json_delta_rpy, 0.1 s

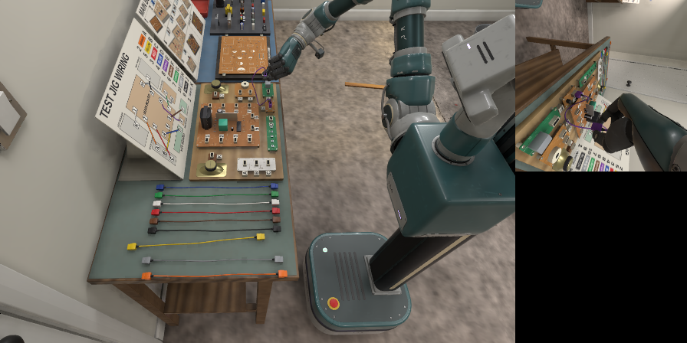R 394 -476 895, 83 1 -55, 0 100 1, 2, tips 15 34 124, 16 59 125, 7 45 63, -10 42 56, -22 42 51. Base. Camera 455 369 1550, -3 -57 -82, -100 3 1

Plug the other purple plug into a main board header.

{"arm": {"position": {"x": 10.9, "y": 4.1, "z": -2.2}, "grip": 0.00}}
